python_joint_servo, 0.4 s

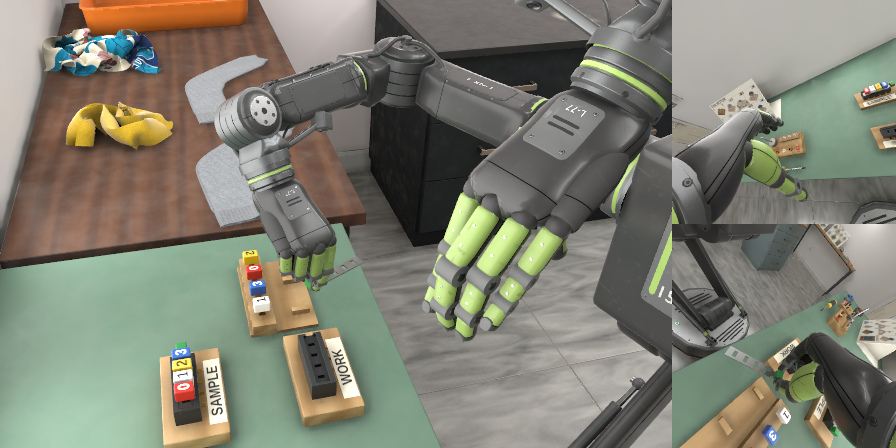R joints 113 77 -108 93 131 -87 -79, 388 -368 86, 0 -1 -100, -8 100 -1, 1, tips 15 36 124, 16 59 125, 7 45 63, -10 43 56, -22 42 51. L joints 127 8 -75 84 88 -105 75, 425 -40 344, 0 0 -100, -100 0 0, 96, tips 15 12 123, 21 -106 124, 4 -106 125, -13 -107 122, -28 -104 102. Torso joints 254. Base. Camera 731 193 649, -46 -67 -59, -83 56 1
right.servo_j([1.966, 1.348, -1.880, 1.626, 2.281, -1.524, -1.374])
right.gripper.move(0.001)
right.move_thumb(0.015, 0.036, 0.124)
right.move_index(0.016, 0.059, 0.125)
right.move_middle(0.007, 0.045, 0.063)
right.move_ring(-0.010, 0.043, 0.056)
right.move_little(-0.022, 0.042, 0.051)
left.servo_j([2.209, 0.146, -1.306, 1.466, 1.535, -1.832, 1.314])
left.gripper.move(0.096)
left.move_thumb(0.015, 0.012, 0.123)
left.move_index(0.021, -0.106, 0.124)
left.move_middle(0.004, -0.106, 0.125)
left.move_ring(-0.013, -0.107, 0.122)
left.move_little(-0.028, -0.104, 0.102)
torso.move(0.254)
base.move(0.000, 0.000, 0.000)

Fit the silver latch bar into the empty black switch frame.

right.servo_j([1.994, 1.520, -1.827, 1.897, 2.007, -1.207, -0.657])
right.gripper.move(0.000)
right.move_thumb(0.017, 0.045, 0.122)
right.move_index(0.018, 0.049, 0.122)
right.move_little(-0.022, 0.042, 0.050)
